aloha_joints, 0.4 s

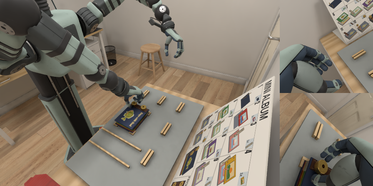R joints 127 10 26 118 -5 8 -58, 434 -18 53, 0 0 -100, 47 88 0, 35, tips 11 16 104, 20 62 105, 5 64 105, -8 33 53. L joints 138 54 38 108 28 -11 -33, 533 210 193, -7 -42 -91, -99 16 0, 30, tips 13 -18 104, 18 -61 105, 3 -61 105, -11 -61 102. Torso joints 752. Base. Camera 709 -464 534, -37 68 -63, 91 42 -8
[2.411, 0.951, 0.660, 1.882, 0.483, -0.197, -0.583, 0.37, 0.013, -0.018, 0.104, 0.018, -0.061, 0.105, 0.003, -0.061, 0.105, -0.011, -0.061, 0.102, 2.210, 0.176, 0.449, 2.054, -0.080, 0.139, -1.021, 0.43, 0.011, 0.016, 0.104, 0.020, 0.062, 0.105, 0.005, 0.064, 0.105, -0.008, 0.033, 0.053, 0.752, 0.000, 0.000, 0.000]

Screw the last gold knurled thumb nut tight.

[2.412, 0.952, 0.660, 1.883, 0.484, -0.197, -0.583, 0.38, 0.013, -0.018, 0.104, 0.018, -0.060, 0.105, 0.003, -0.061, 0.105, -0.011, -0.061, 0.102, 2.164, 0.168, 0.393, 1.862, -0.243, -0.292, -1.425, 0.41, 0.012, 0.017, 0.104, 0.020, 0.063, 0.105, 0.005, 0.062, 0.105, -0.008, 0.034, 0.055, 0.752, 0.000, 0.000, 0.000]
